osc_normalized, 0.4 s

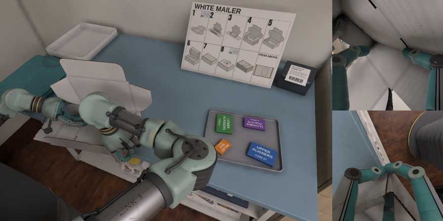R 419 -133 887, 3 -15 -99, -59 80 -14, 6, tips 0 -10 142, 10 -4 141, -8 10 141. L 496 102 905, 37 -81 -46, 9 52 -85, 70, tips 0 38 145, 39 -22 146, -40 -23 147. Base. Camera 169 -425 1511, 58 30 -76, 40 -91 -6

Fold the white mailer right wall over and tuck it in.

[0.013, -0.004, 0.030, 0.150, 0.054, 0.259, 0.92, 0.000, 0.006, -0.002, -0.004, -0.007, -0.002, 0.025, 0.004, -0.009, 0.001, -0.002, 0.000, 0.000, 0.000, 0.000, -0.24, 0.000, 0.000, 0.000, 0.000, 0.000, 0.000, 0.008, 0.005, 0.000, 0.000, 0.000, 0.000]
